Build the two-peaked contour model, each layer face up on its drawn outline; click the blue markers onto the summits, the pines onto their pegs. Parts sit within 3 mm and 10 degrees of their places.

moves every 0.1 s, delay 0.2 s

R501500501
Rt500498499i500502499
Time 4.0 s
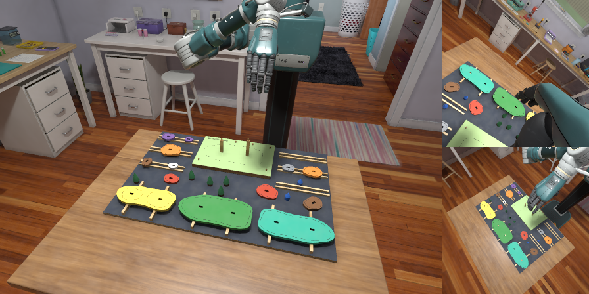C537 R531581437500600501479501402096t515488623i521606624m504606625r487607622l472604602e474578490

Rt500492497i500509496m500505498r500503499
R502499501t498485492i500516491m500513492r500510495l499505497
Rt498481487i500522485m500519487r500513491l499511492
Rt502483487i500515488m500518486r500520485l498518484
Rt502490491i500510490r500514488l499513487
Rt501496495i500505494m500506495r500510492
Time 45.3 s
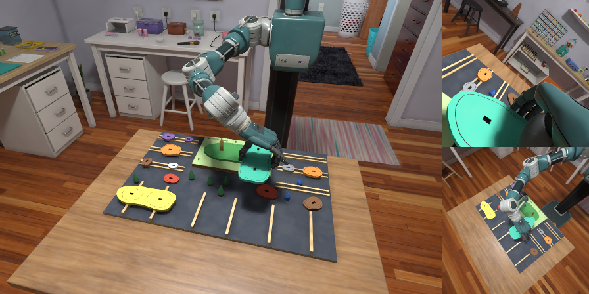C537 R531632410512599498599487488081t517477617i522573627m503571627r486572623l471611597e480598488

R494500517501480501500
R495500517501480500500
R494500518500480500500
R493499518500480501500
R493499518500480501500
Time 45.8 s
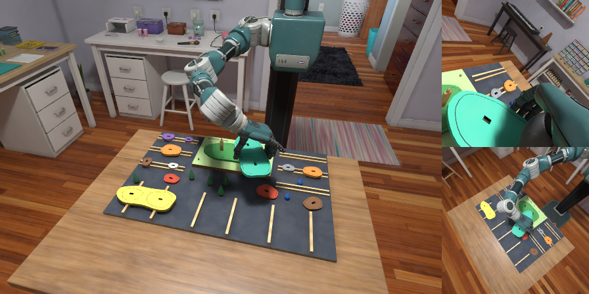C537 R528632418513599502596487524081t517477617i522573627m503571627r486572623l471611597e482597486

R494499519501480500500
R494500519501480500500e503495497
R494500519501479501500e501491498
R494499520500479501500e498487499
R493500521500480500500e494485501
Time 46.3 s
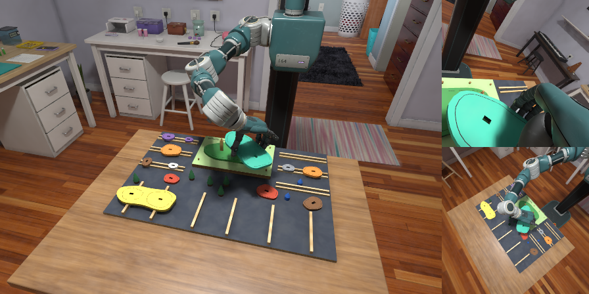C537 R524632427511599506582487556081t517477617i522573627m503571627r486572623l471611597e483596485

R492499522500480500500e493482502
R491500522501480500500e493483503
R492499523501480500500e493482503
R491500524500480500500e491482504
R491499525500480500500e491480505
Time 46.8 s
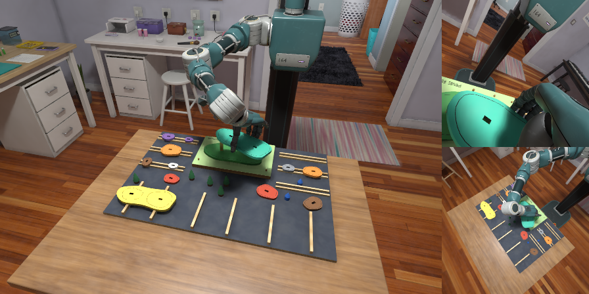C537 R519633438508599510556487582081t517477617i522573627m503571627r486572623l471611597e479588486

R490500526500480501500e491480506
R491500527501482500500e490481508
R492502525501485500500
R494505519500490500500
R496508513500495501500
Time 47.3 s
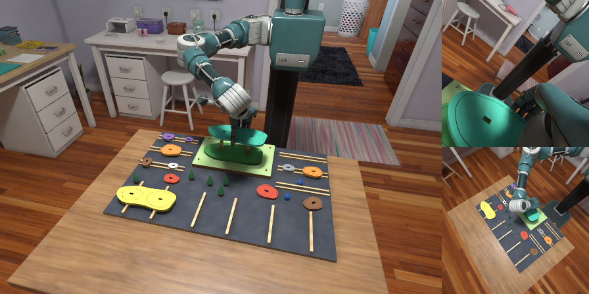C537 R514633451504599512525487596081t517477617i522573627m503571627r486572623l471611597e474578490

R499508507
R500506503
R501503501500500500500
hold
hold
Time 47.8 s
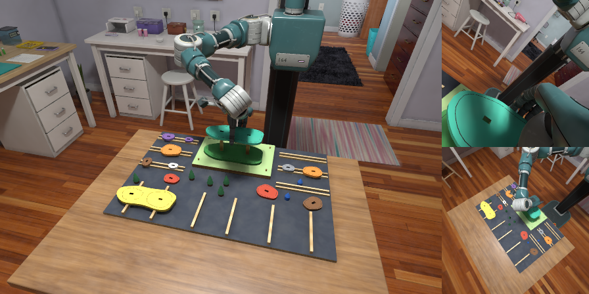C537 R512637456503599512519487597080t516477617i522573627m503571627r486572623l471611597e471578493

hold
hold
hold
hold
R502499500
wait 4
R500500502
Re500495499
R500501503500499500500
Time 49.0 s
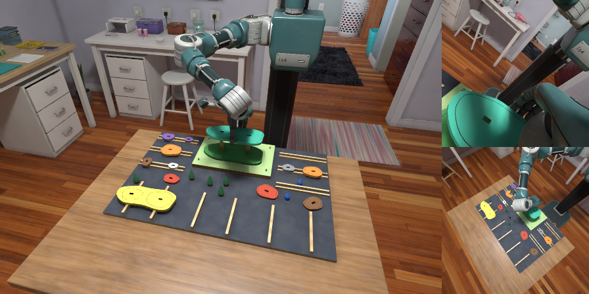C537 R512637455503599512519487597080t516477617i522573627m503571627r486572623l471611597e471579492

Re501494498
R501502502
R501503501
R501505502
R501504501
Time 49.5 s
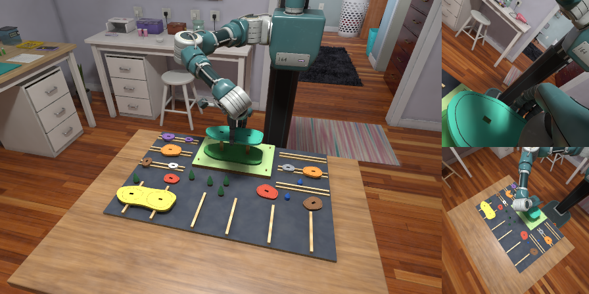C537 R512638456503599513518487598080t516477617i522573627m503571627r486572623l471611597e471576492

R501504501
R501504501
hold
hold
hold
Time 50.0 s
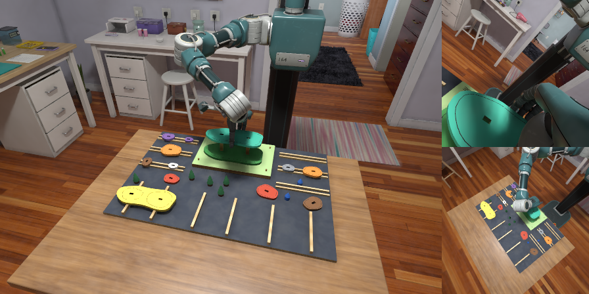C537 R512640456503599513518487598080t517477617i522573627m503571627r486572623l471611597e471578492

Re504488496
R501499500501500499500
R501500500
R501501500
R501502500
R501502501
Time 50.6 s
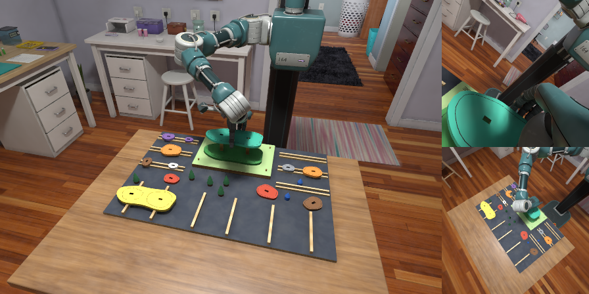C537 R512640456504599514518486597080t517477617i522573627m503571627r486572623l471611597e472577492

R501502501
R501503501
R501504501
R501504501e503492496
R501504500
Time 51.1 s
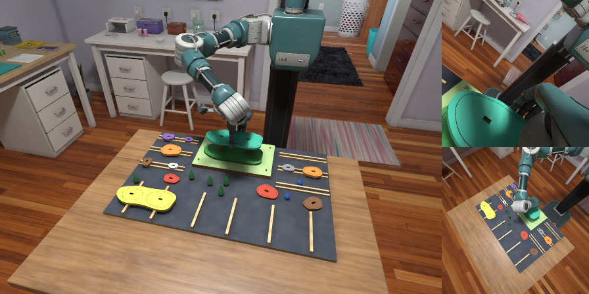C537 R512642456504599514518486597080t517477617i522573627m503571627r486572623l471611597e472578492

R501503500
R501504501
R501504501
R501505501
R501505500
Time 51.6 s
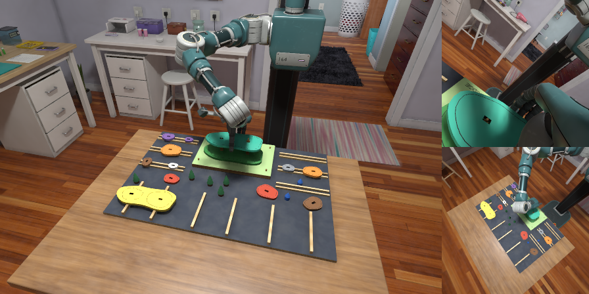C537 R512644456504599514518486597080t516477617i522573627m503571627r486572623l471611597e473577491

R501504500
R501504501
R501504501
R501505501
R501504501
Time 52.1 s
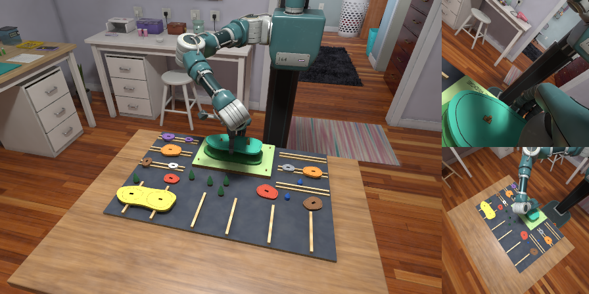C537 R512647456504599514518486597080t516477617i522573627m503571628r486572623l471611597e473578491

R501504501
R501504501
R501504500
R501504500
R501504501
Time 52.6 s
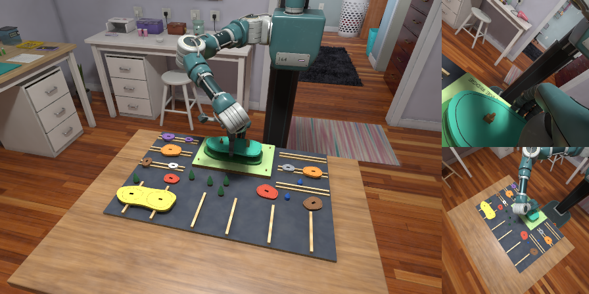C537 R512650456504599514518486597080t516477617i522573627m503571628r486572623l471611597e473580491

R501505501
R501505501
R501504501
R501504501
R501504501
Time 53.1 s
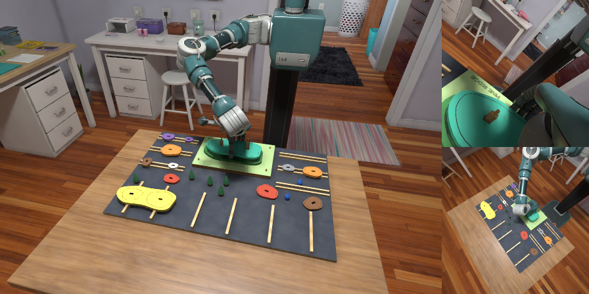C537 R512652456504599514518486597080t516477617i522573627m503571628r486572623l471611597e474581490

R501504501
R501504501
hold
R501499501r500496499
Rr500495499
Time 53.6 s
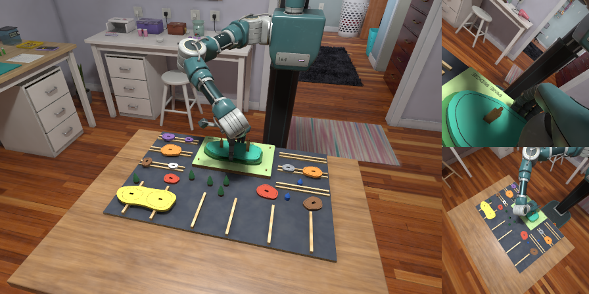C537 R512654456504599513518486597081t516477617i522573627m503571628r486572623l471611597e474582490

hold
Rr501495499
hold
hold
Rt498503501i500498500m500496499r500497499
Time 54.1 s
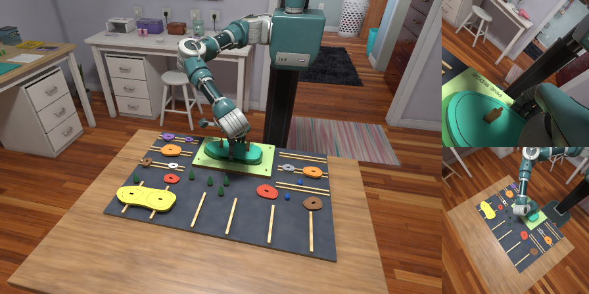C537 R512654456504599513518486597081t516476617i522573627m503571628r486571622l471611597e474582490

Rt500501500i500499500m500499500r500499500
Rt499499500i500501500m500501500r500501500l500501499
Rt500498499i500502500m500501500r500502500l500502499
Rt501497498m500502499r500502500l500503498
Rt500497497i500503499m500502499r500502500l500503498
Rt499493495i500509499m500509499r500509499l500506495
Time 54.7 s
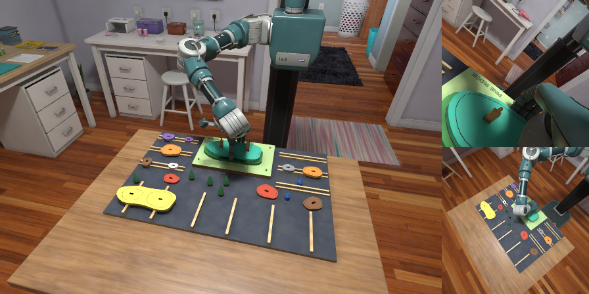C537 R512654456504599513518486597084t517475617i522574627m503573628r486573623l471612597e474582490

R501499500t498491491i499517498m501517498r501515500l499509491
Rt499493493i499525499m501524499r501527500l499508491
Rt499496495i499529494m501529496r501530496
Ri500526490m500524494r501526493l499504495
Rm500517494
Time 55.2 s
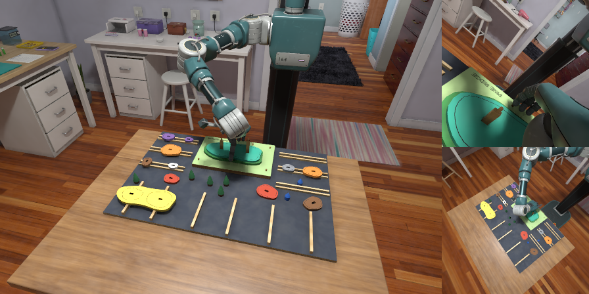C537 R512654456504599514518486597096t515465608i521593626m504590626r487591623l471621588e474582490

Rm500511495r500510495
Ri500502499m500506497r500505497
hold
hold
R501500501
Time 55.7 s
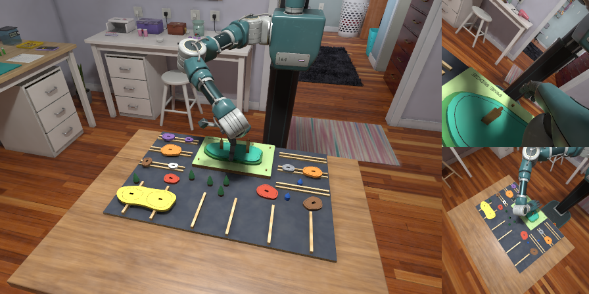C537 R512654456504599514518486597096t515463606i521619616m504618619r488619615l470624585e474582490

Rl500501499
R501499501l500500501
R501496501l501498502
R501492501t500501502l501497503
R501487501t500503503l501497503
R501482501t500504504l501497503
R501476501t500504504l501497503
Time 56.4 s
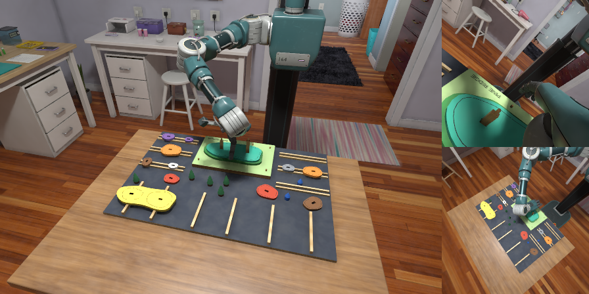C537 R512652456504599514518486597096t515464607i521618616m504619618r488620614l470622587e474582490

R501472501t500504504l501497503
R502471501t500504503l501497503e497486502
R502472501t500505503l501497503e499485501
R502477501t500505503l500498503
R501483501
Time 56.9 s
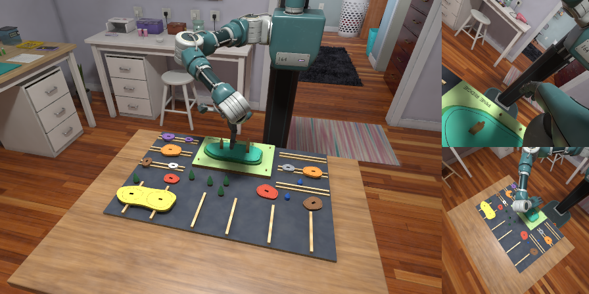C537 R512640456504599513518486597096t515471613i521618616m504619618r488620614l472617592e472577492

R501489501l500500501e500492501
R501493500e501492500
Re502494499
Rl500501499
R501500501
